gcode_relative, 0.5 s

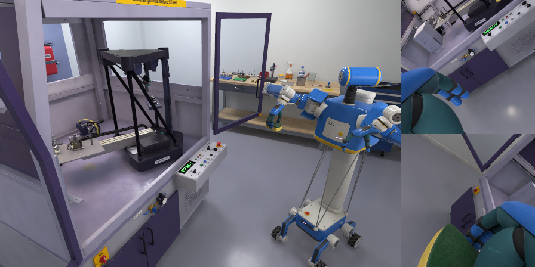R 497 -200 450, 0 0 -100, 100 0 0, 38, tips 16 18 125, 21 71 126, 4 71 126. L 449 281 484, 0 0 -100, -70 72 0, 96, tips 15 9 124, 21 -103 125, 4 -102 125. Base. Camera 1673 765 1075, -49 -76 -43, -84 54 -1

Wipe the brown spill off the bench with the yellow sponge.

T1 G91 G1 X0.1 Y-0.1 Z0.5 A0.0 B0.0 C0.0 S22.8
T2 G91 G1 X0.0 Y-0.3 Z0.1
M100 (base) -72.7 -70.2 -5.6
